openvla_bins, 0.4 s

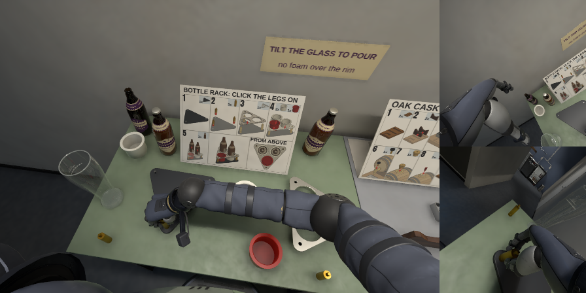R -174 234 667, -3 56 83, -100 1 -3, 13, tips 15 31 124, 24 59 126, 6 59 125, -10 43 56, -22 42 51. L -299 -244 270, 0 58 81, -15 80 -58, 96, tips 15 11 123, 23 -103 125, 6 -105 125, -10 -40 68, -21 -39 62. Base. Head 9 54. Camera 1599, 0 -58 -81

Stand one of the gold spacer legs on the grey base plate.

129 119 116 128 128 128 51 127 117 130 129 134 129 128 134 129 128 128 128 128 128 128 113 144 174 128 127 127 161 128 113 128 128 142 128 128 143 128 128 128 128 128 128 128 128 128 128 128 128
